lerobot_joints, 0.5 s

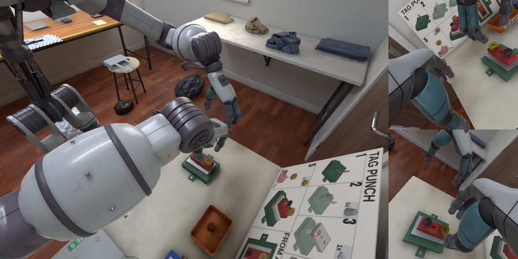R joints 77 34 -72 101 75 -59 -11, 659 37 135, 0 0 -100, 32 95 0, 47, tips 21 24 153, 34 92 155, 9 92 154. L joints 41 50 -31 119 46 -73 21, 628 231 120, 0 0 -100, -92 39 0, 100, tips 22 2 153, 30 -118 155, 6 -118 155. Torso joints 537. Base. Camera 750 -295 607, -26 62 -74, 91 42 3
{"right_j1.pos": 77.5, "right_j2.pos": 34.5, "right_j3.pos": -72.4, "right_j4.pos": 101.1, "right_j5.pos": 75.4, "right_j6.pos": -59.0, "right_j7.pos": -10.5, "right_grip.pos": 40, "right_thumb_x.pos": 20.9, "right_thumb_y.pos": 24.4, "right_thumb_z.pos": 153.4, "right_index_x.pos": 34.0, "right_index_y.pos": 92.1, "right_index_z.pos": 155.0, "right_middle_x.pos": 8.8, "right_middle_y.pos": 91.6, "right_middle_z.pos": 154.4, "left_j1.pos": 40.7, "left_j2.pos": 50.3, "left_j3.pos": -31.3, "left_j4.pos": 119.0, "left_j5.pos": 46.0, "left_j6.pos": -73.1, "left_j7.pos": 21.2, "left_grip.pos": 84, "left_thumb_x.pos": 21.6, "left_thumb_y.pos": 2.4, "left_thumb_z.pos": 153.3, "left_index_x.pos": 30.0, "left_index_y.pos": -117.7, "left_index_z.pos": 154.7, "left_middle_x.pos": 5.8, "left_middle_y.pos": -117.9, "left_middle_z.pos": 154.8, "t1.pos": 536.9, "forward.pos": 0.0, "left.pos": 0.0, "turn_left.pos": 0.0}

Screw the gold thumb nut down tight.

{"right_j1.pos": 74.3, "right_j2.pos": 49.8, "right_j3.pos": -70.6, "right_j4.pos": 118.1, "right_j5.pos": 67.5, "right_j6.pos": -58.5, "right_j7.pos": 7.3, "right_grip.pos": 53, "right_thumb_x.pos": 20.9, "right_thumb_y.pos": 16.4, "right_thumb_z.pos": 153.4, "right_index_x.pos": 34.0, "right_index_y.pos": 99.1, "right_index_z.pos": 154.9, "right_middle_x.pos": 8.8, "right_middle_y.pos": 99.6, "right_middle_z.pos": 154.4, "left_j1.pos": 40.7, "left_j2.pos": 50.4, "left_j3.pos": -31.2, "left_j4.pos": 119.0, "left_j5.pos": 46.1, "left_j6.pos": -73.1, "left_j7.pos": 21.2, "left_grip.pos": 84, "left_thumb_x.pos": 21.6, "left_thumb_y.pos": 2.6, "left_thumb_z.pos": 153.2, "left_index_x.pos": 30.0, "left_index_y.pos": -117.9, "left_index_z.pos": 154.7, "left_middle_x.pos": 5.8, "left_middle_y.pos": -118.1, "left_middle_z.pos": 154.8, "t1.pos": 536.5, "forward.pos": 0.1, "left.pos": 0.0, "turn_left.pos": 0.0}
